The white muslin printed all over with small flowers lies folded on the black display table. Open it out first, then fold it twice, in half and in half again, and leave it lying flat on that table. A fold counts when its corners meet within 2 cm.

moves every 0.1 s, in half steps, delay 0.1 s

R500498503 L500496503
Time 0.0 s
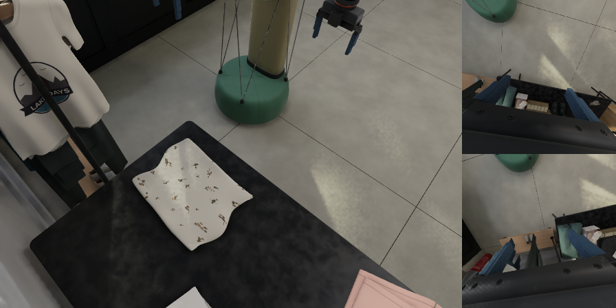C556 R446658512500600500574500433110e371617613 L584651459500600500574500433110e683575536

R500500503 L500500503
R500512503e503520492 L500512503e495526485
R500528503e503536492 L501528504e495542485
R500544503e503552492 L500544503e495556485
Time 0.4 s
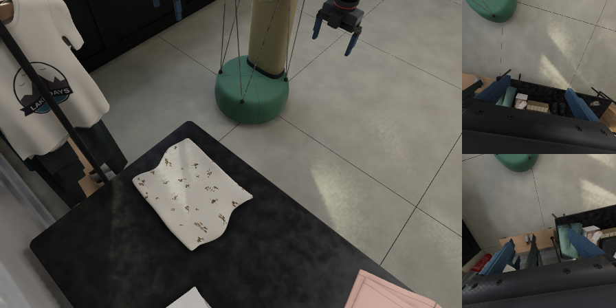C556 R446661512500600500574500433110e372620613 L584654459500600500574500433110e683578536

R500552503e503556492 L500550503e496558483
R500552503e503556492 L500552503e496558483
R500542503e503548492 L500542503e495552485
R501538504e505546493 L501540504e495552485
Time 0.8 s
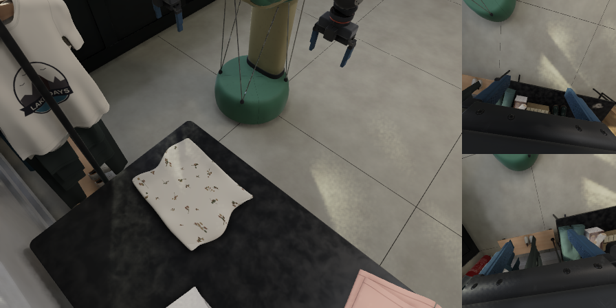C556 R446672512500600500574500433110e371630613 L584665459500600500574500433110e683588535

R501538504e505548493 L501536504e495552485
R500540503e503548492 L500538503e495554485
R500542503e503550492 L500542503e495556485
R500542503e505550493 L500540503e495556485
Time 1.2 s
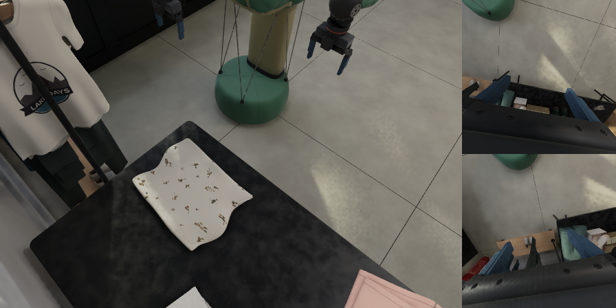C556 R446681512500600500574500433110e371639613 L584674459500600500574500433110e683597535

R500530503e505544493 L500530503e497554487
R500514503 L500514503e495534488
Le497518487
hold
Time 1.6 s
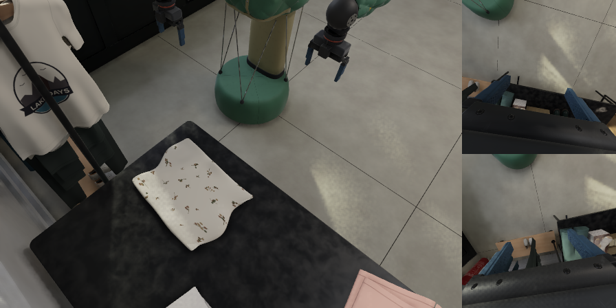C556 R446685512500600500574500433110e372644613 L584678459500600500574500433110e683602536

hold
L500498503
L498498501500500500490
L479496476500504500500
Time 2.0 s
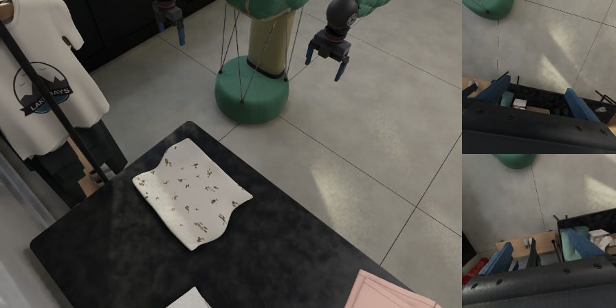C556 R446685512500600500574500433110e372644613 L584678459500600500574500433110e683603535

L453496443497512500480
L439498426497516500500
L441498429497514500500
R500498503 L448496440497512500490e460598408
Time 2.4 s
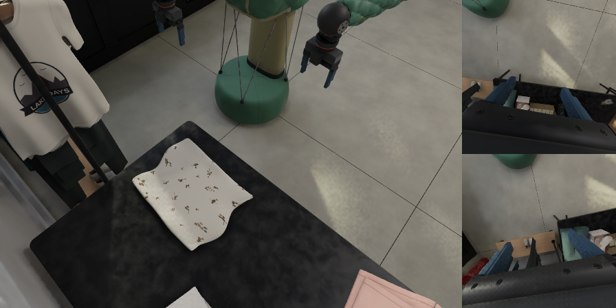C556 R446685512500600500574500433110e372644613 L573678445500600499568500426090e677616519

L458494452497510500500e466604421
L470496462497508500500e467570441
R501496504 L475496468497506500500e463498463
L474494470497506500500e458436479
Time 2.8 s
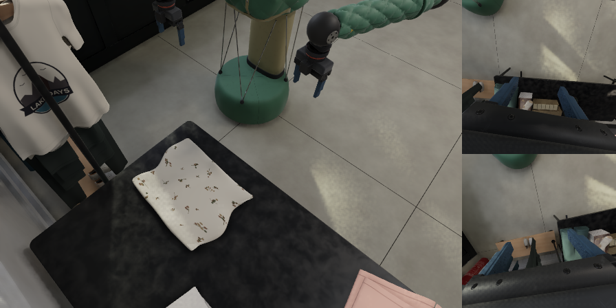C556 R447685512500600500574500433110e371644613 L566678436500600498563499423080e671628508

R500496503 L471494470497508500490e449410484
L464496462498510501500e433396481
L456496446498510501500e408378476
L445494434496512501490e383370472
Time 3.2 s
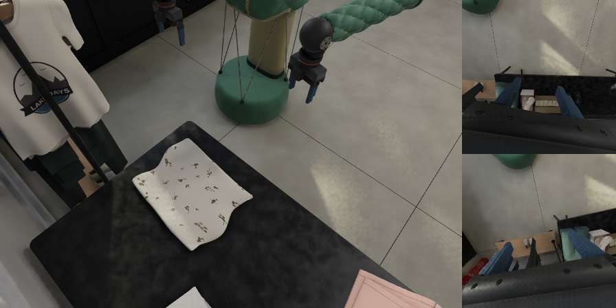C556 R446685512500600500574500433110e372644613 L559678427500600498558498419070e659607505

L436496426496516501500e374402461
R500496503 L429494416496518501491e373444448
R500496503 L428496411496518501500e378478439
L428496411496518501490e381494439
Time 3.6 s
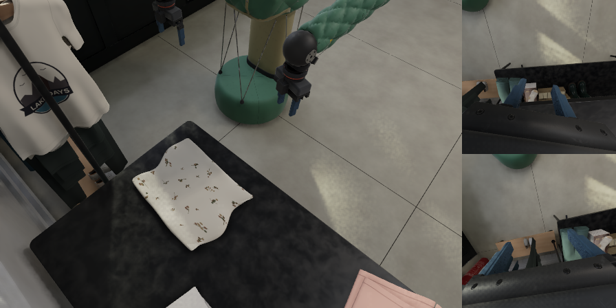C556 R446685512500600500574500433110e372644613 L545678410500600496549496413051e637593497

L428494411496518501500
L427492410496518501490
L427492413496516501500
L427492413494516500490
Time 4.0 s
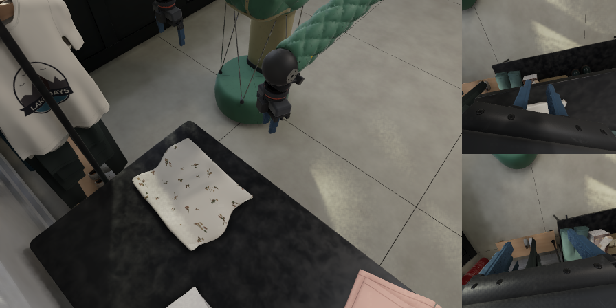C556 R446685512500600500574500433110e372644613 L530677391499600495537495407031e615594487

L427494410494518500500
L428494411496518501491
L431494414496518501500
L432492416493516501495
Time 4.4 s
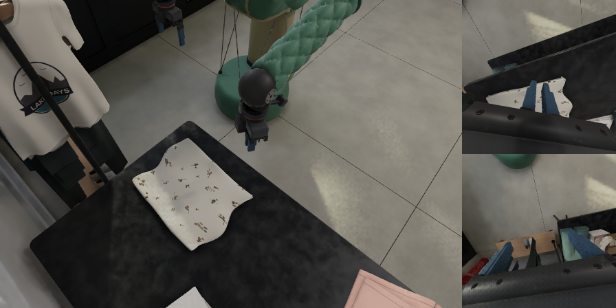C556 R446685512500600500574500433110e372644613 L515677373498600493526494404012e592600478

L436492423494516500500
L445492434496514501495
L457492447496510501500
L469492461496508501500
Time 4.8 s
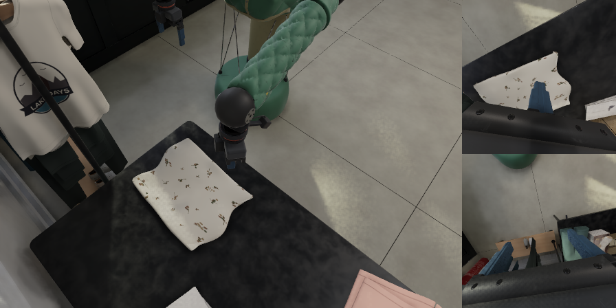C556 R446685512500600500574500433110e372644613 L504677358497600491516492402000e571611473

L483490480
hold
L503492503
hold
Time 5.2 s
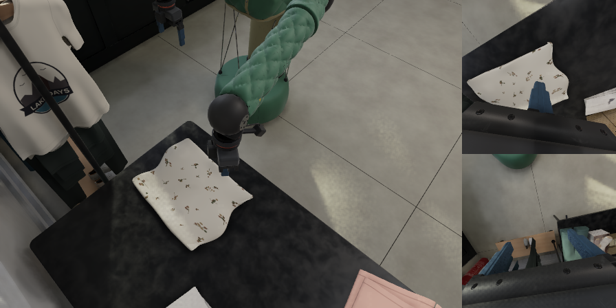C556 R446685512500600500574500433110e372644613 L501677355497599490514491401000e565614473

hold
L536494532502494499500e524488503
L571490560502490499500
L597484578502488499500
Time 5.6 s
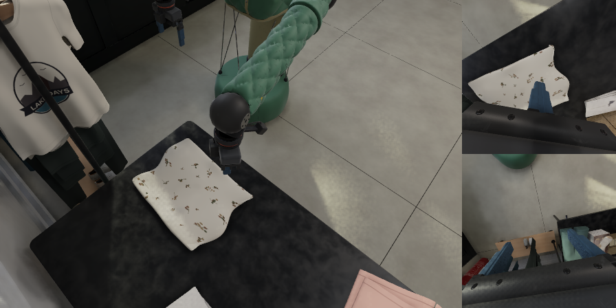C556 R446686511500600500574500433110e372644613 L508677360498600491517491402000e577607475

L591484580503488500500
R498498504 L588488577503486500500
L585490574504486499500
L588492574504488499500e590484525
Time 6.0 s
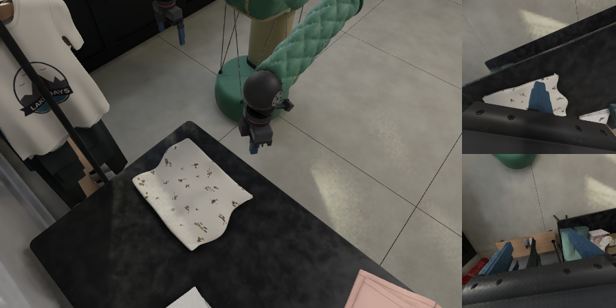C556 R446685512500600500574500433110e372644613 L525675375498600492526492404000e603598481

L588490574504488499500e589488529
L590488576506488500500e590496531
L591488577504488499500
L591488577504488499500
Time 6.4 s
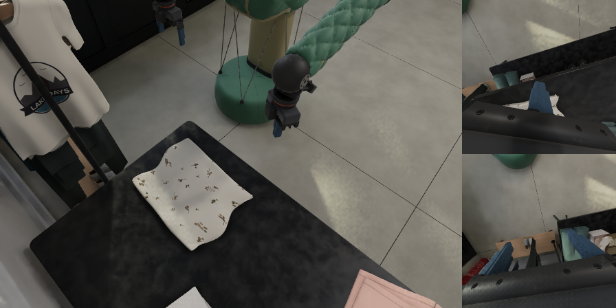C556 R447685512500600500574500433110e372644613 L543674390499600494534495406000e626596490

L590490576504486499500
L588490574504486499500
L585490574504488499500
L581490570504490499500e584548533
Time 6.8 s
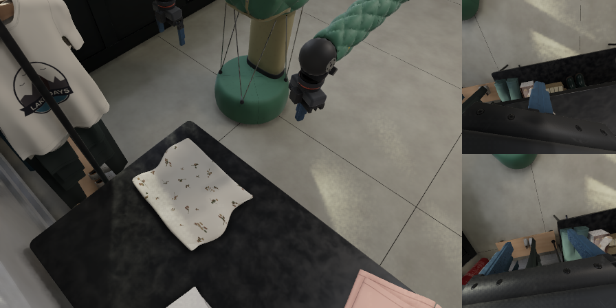C556 R446685512500600500574500433110e371644613 L561673405499600496542496409000e648601499

L572490562504490499500e573554527
L565492557504490499500e562550526
L559492552504492499500
L556492549502492499500e543524529
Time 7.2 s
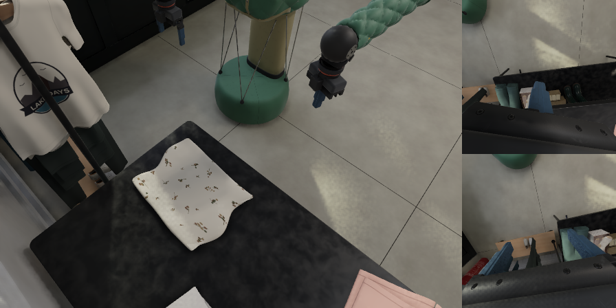C556 R446685512500600500574500433110e371645613 L574672416499600498547498412000e664612507

L555492548502492499500e531486536
R500496503 L559490552502492499500e520442551
L565490560504492499500e511410565
L561490555504492499500e503410561
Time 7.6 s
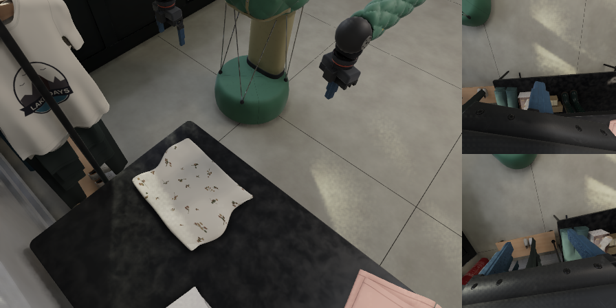C556 R446685512500600500574500433110e371644613 L586671426500600499552499415000e672602520

L535492531502494499500e494452526
hold
hold
R500498500
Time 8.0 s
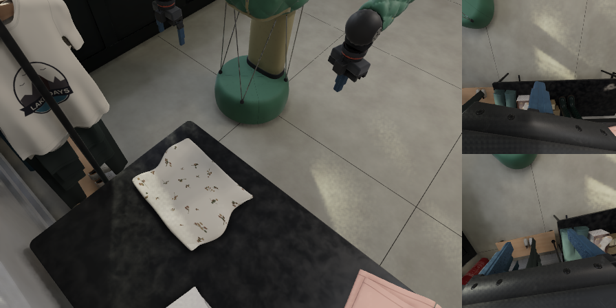C556 R446685512500600500574500433110e372645613 L590671429500600500554500416000e672595525

hold
R500496506 L501492507
L499492508
L498490507
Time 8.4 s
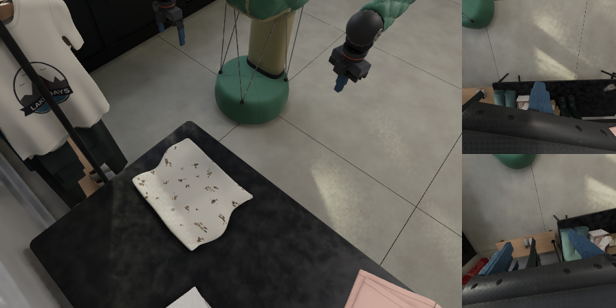C556 R446685512500600500574500433110e372644613 L590671430500600500554500416000e672595526

L497490505
hold
R500496503
L501496504
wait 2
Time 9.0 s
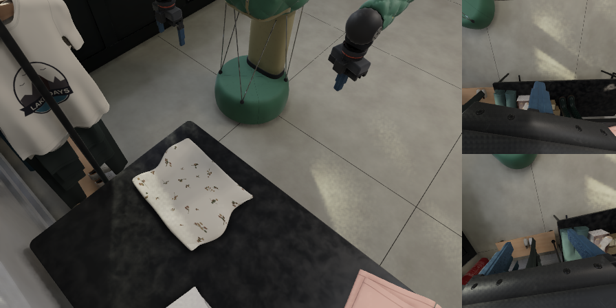C556 R446685512500600500574500433110e372644613 L590670430500600500554500416000e672595526

L501496502
L504496499
L507498496498498501500
L510498494
L513498491498498504500e504530483
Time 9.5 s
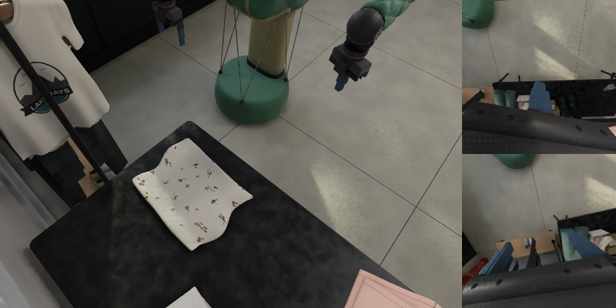C556 R446685512500600500574500433110e372644613 L591670429500600499555500417000e672596526

L516498488e508538482
L519500486498498504500e510542481
L521502482498498504500e508538482
L523502480497496505500e508540482
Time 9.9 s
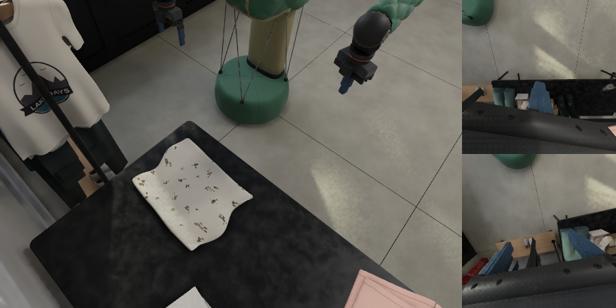C556 R446685512500600500574500433110e372644613 L594671426497600499556501417000e676602525

L524504479497496505500e510548481
L524506476497496505500e510554478
L526510472498498507500e510560475
L526512469498498507500e509564474
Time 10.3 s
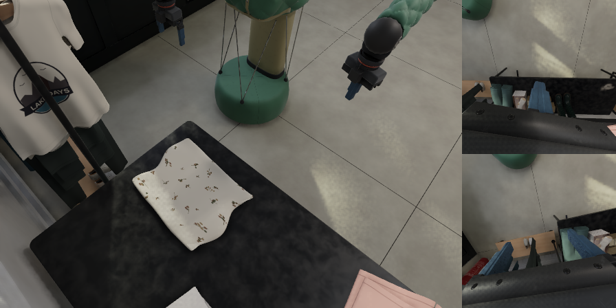C556 R446685512500600500574500433110e372644613 L599672420493600497558502419000e679610524

L526512469498496507500e508568472
L525516468497496505500e505570472
L524518466497498505500e502574469
L519522467500498506500e498574467
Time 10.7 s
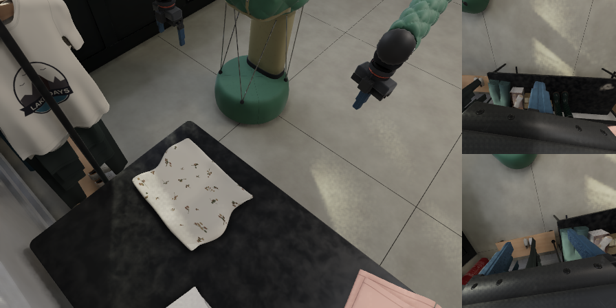C556 R446685512500600500574500433110e371645613 L605676413488599495560504420000e682621522

L515524463498498507500e494578463
L511526461498498507500e491582463
L507528459498498507500e487584461
L503530461500498506500e480582456
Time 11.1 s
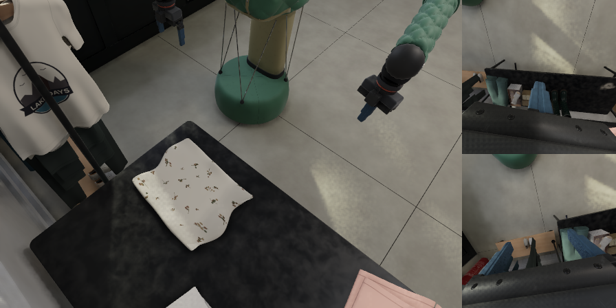C556 R446685512500600500574500433110e371645613 L608682405483598495560506421000e681634517

L497528460500500506500e475584453
L489528459500500506500e471580454
L482528458498502504500e464580449
L476528457498502504500
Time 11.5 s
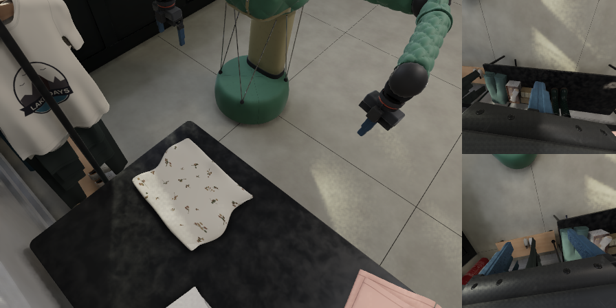C556 R446685512500600500574500433110e371645613 L607689396479598495560509421000e677647510

L470524457498502504500
L465522456500502503500
Re508504491 L458516457500504503500e439562445
L451512458497504503500e436550444
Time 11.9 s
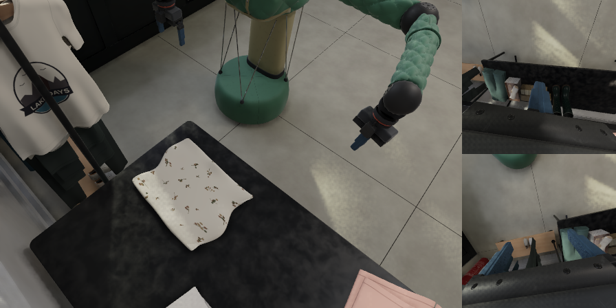C556 R446685512500600500574500433110e371644613 L600694386476597496559511420000e669658501

L442506455497506503500e428544441
L433506453497506500500e417540434
L434502457497506500500e419534443
L428498459497506500500e416528446
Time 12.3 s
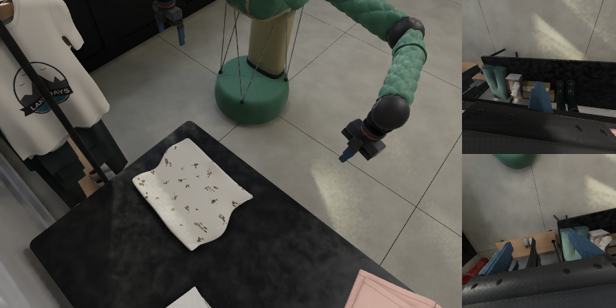C556 R446685512500600500574500433110e371644613 L589697377475597495555511417000e656665491

L423498460496508498500e411518443
L416496459495508497500e405516445
L408494458495508497500e398512446
L400496457493508495500e392506448
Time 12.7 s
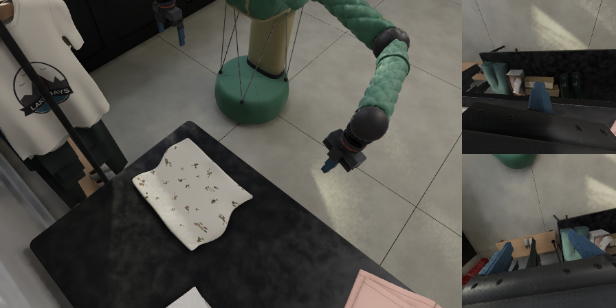C556 R446685512500600500574500433110e371644613 L573697368475597495551508414000e640667481

L402496463493508495500e394496451
L402492466492508494500e391494454
L406490468492508494500e392494461
L407490472491508492500e393492465
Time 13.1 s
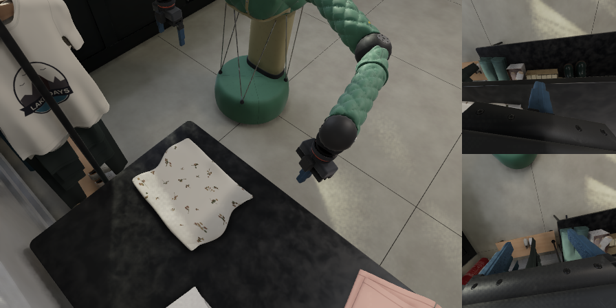C556 R446685512500600500574500433110e371644613 L552696359479597492546503411000e622665473

L411488474489506494500e399488469
L415484478489506494500e401484472
L421480482489506494500e405484476
L425478483491506492500e405482482
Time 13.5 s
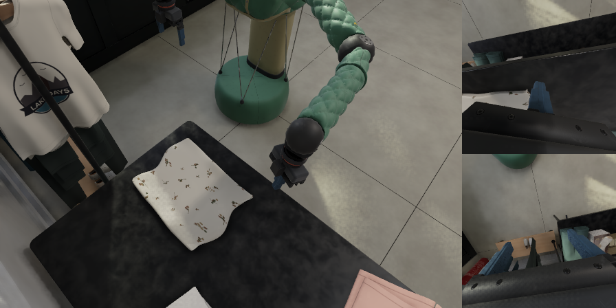C556 R446685512500600500574500433110e372644613 L534695354483598487541495409000e606661469

L430478484491506492500e408478485
L436476487491506492500e413478488
L441474490490506495500e420484490
L448474492490504495500e425486493
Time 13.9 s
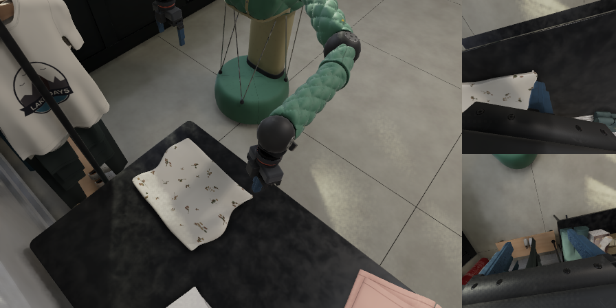C556 R446685512500600500574500433110e372644613 L520691350488598482537487408000e594656466

Re505508490 L455478494492504494500e427486495
L456478495492504494500e427486495
L465480496493502495500e435492498
L470478496493502498500e441492496
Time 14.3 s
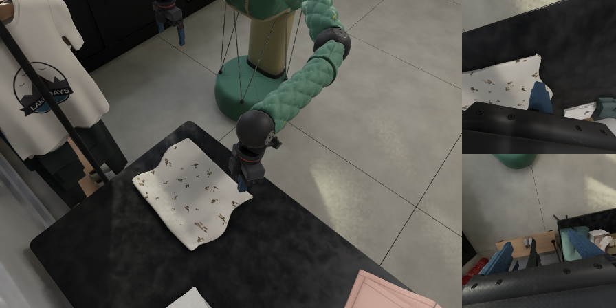C556 R446685512500600500574500433110e372644613 L511687348491597477533481408000e585653466

L477480498496502498500e443492499
L483486502496502498500
L487490503
L496492501
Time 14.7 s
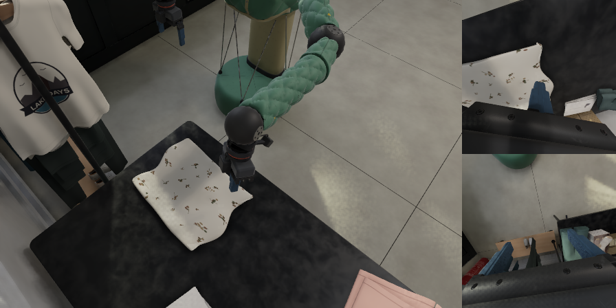C556 R446685512500600500574500433110e372644613 L506685347492596474532478408000e582651466

hold
hold
L500496506
hold
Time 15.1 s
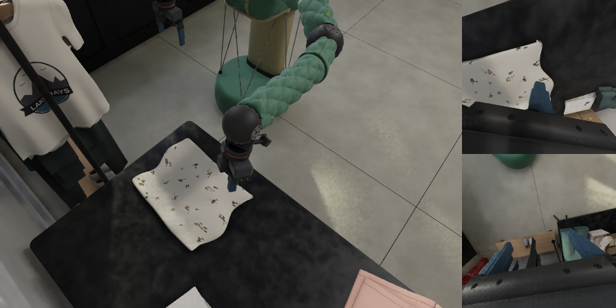C556 R446685512500600500574500433110e372644613 L506684347492596474532478408000e581651466

L501506504502500499500
L503538503507500496500
L503566503515500495500
L500574503516500494500
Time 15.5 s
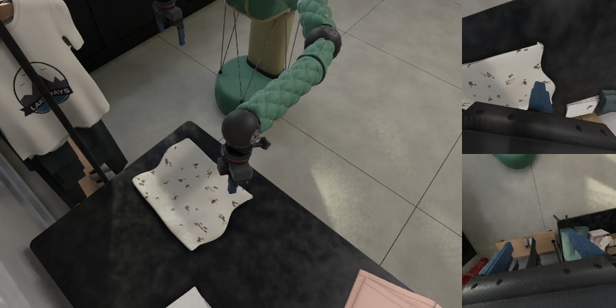C556 R446685512500600500574500433110e372644613 L506692347494598479531482407000e577653465

L500560506512500495500
L501550507506500498500
L505538506
L502528506500500500500
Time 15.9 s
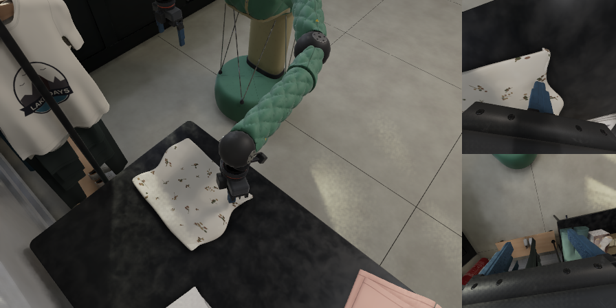C556 R446685512500600500574500433110e372644613 L506704347496599485531487406000e573658465

L500518506
L498508504
hold
hold
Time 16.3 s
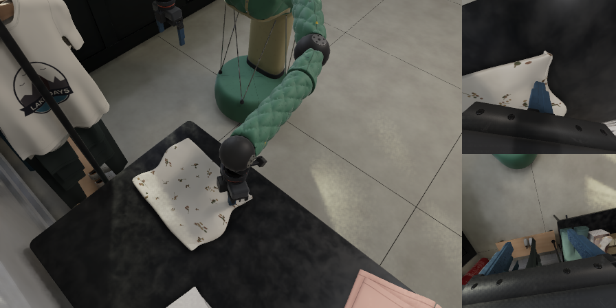C556 R446685512500600500574500433110e372644613 L506707347496599485531487406000e573659466

L504500517503492500500e484502500
Re505510490 L509500535504484502500
L513498552507474502500e533512501
L511498565510468502500
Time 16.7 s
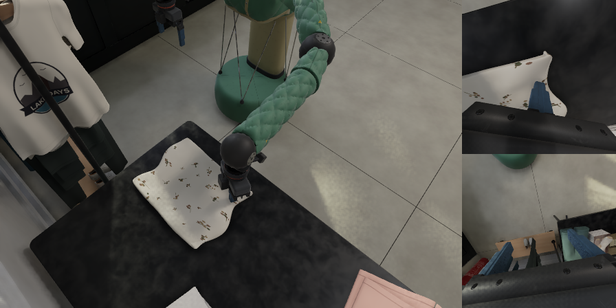C556 R446684512500600500574500433110e372643613 L508706352496599487541489409000e581658465

L509506572510464502500
L503500571508462501500
L499500572510462499500
L495502573510462499500
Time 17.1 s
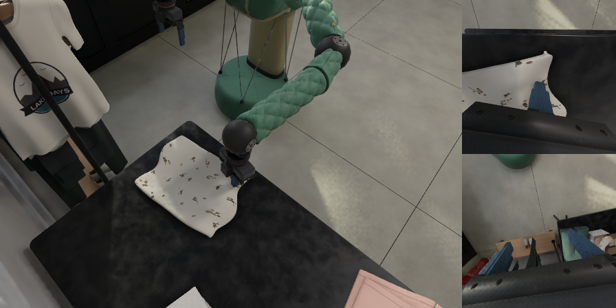C556 R446685512500600500574500433110e372644613 L508707366499600492563495422000e593662466

L493502565507466502500
L492502555504474502500
L495500534503484500500
hold
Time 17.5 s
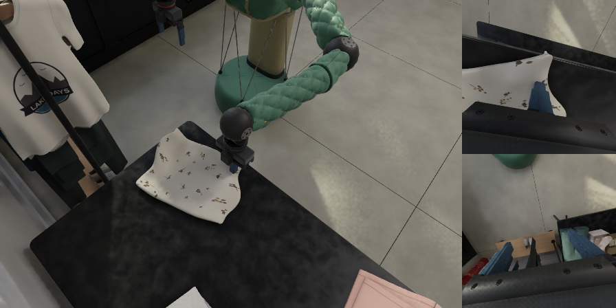C556 R447685512500600500574500433110e372644613 L507707376499600494576497435000e599663467

hold
hold
hold
L500486503
L500470503
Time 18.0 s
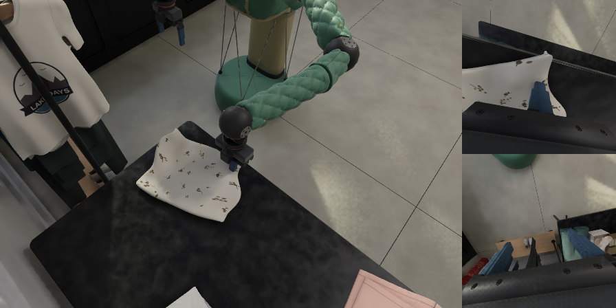C556 R446685512500600500574500433110e372644613 L507706376499600495576497436000e599663467

L500452503e475486495
L497440505e476478497
L488428508e468476496
L476426512e454478492
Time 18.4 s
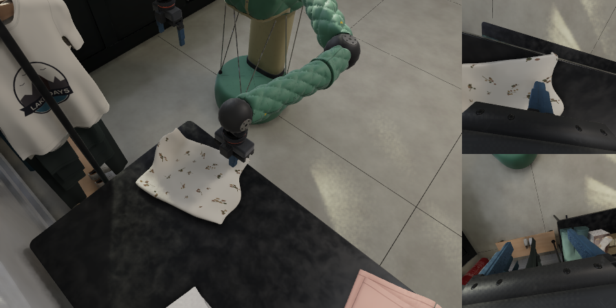C556 R446685512500600500574500433110e372644613 L506696376499600495577497436000e598658467

L459428517e445480495
L449434520e439476494
L463458516e452488497
L487480509
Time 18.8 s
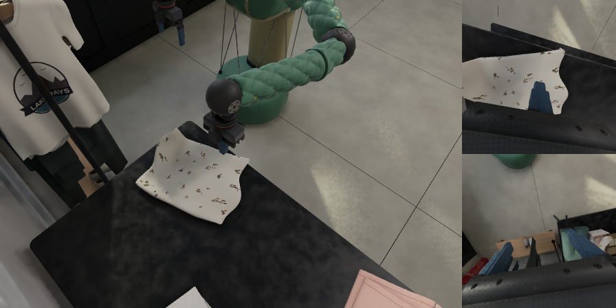C556 R446685512500600500574500433110e372644613 L498684379499600495576497436000e591653466

hold
L501496502
hold
hold
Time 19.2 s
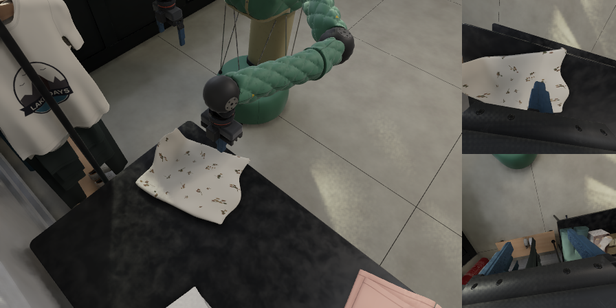C556 R446685512500600500574500433110e372644613 L498684379499600495577497436000e591654466

hold
L501500502
L503500500
hold
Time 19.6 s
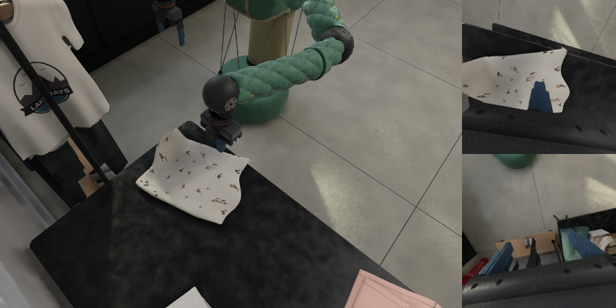C556 R446685512500600500574500433110e372644613 L498685379499600495577497436000e591654466

hold
hold
L479496510500514500510
L462496514500530500513
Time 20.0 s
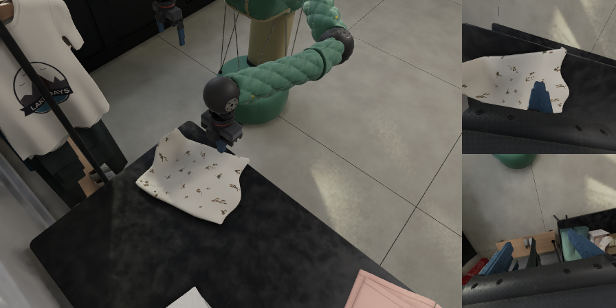C556 R446685512500600500574500433110e372644613 L497684379499600495575498434000e590654466

L449498518502538499500
L453498517502538499506
L455498515502538499500
L458498515500538500506
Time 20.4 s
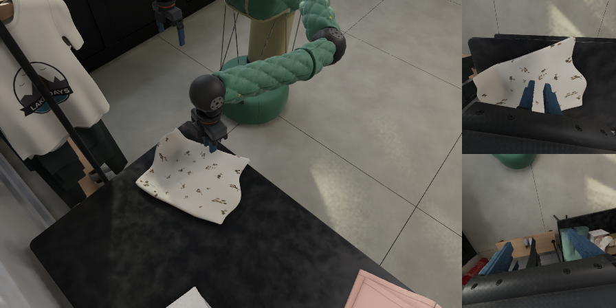C556 R446685512500600500574500433110e372644613 L488685382499600497554498416019e583654466

L459500517500538500500e448498498
L462500514502536499507
L462500514500536497500
L463504516499538498506
